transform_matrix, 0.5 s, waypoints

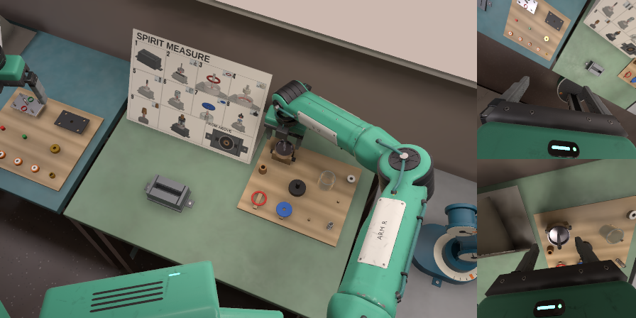R 708 -193 114, 0 0 -100, -33 -94 0, 75. L 604 420 433, 1 -1 -100, 0 -100 1, 110. Base. Camera 30 -101 1326, 45 2 -89, 6 -100 0
right matrix: 0.943 -0.333 -0.003 0.708 -0.333 -0.943 0.001 -0.193 -0.003 0.000 -1.000 0.114; gripper: 0.075
left matrix: 1.000 0.000 0.006 0.604 0.000 -1.000 -0.008 0.420 0.006 0.008 -1.000 0.433; gripper: 0.110
base: 0.000 0.000 0.000

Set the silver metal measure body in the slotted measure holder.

right matrix: 0.944 -0.331 -0.003 0.708 -0.331 -0.944 0.001 -0.200 -0.004 0.000 -1.000 0.064
left matrix: 1.000 0.000 0.006 0.604 0.000 -1.000 -0.007 0.420 0.006 0.007 -1.000 0.433
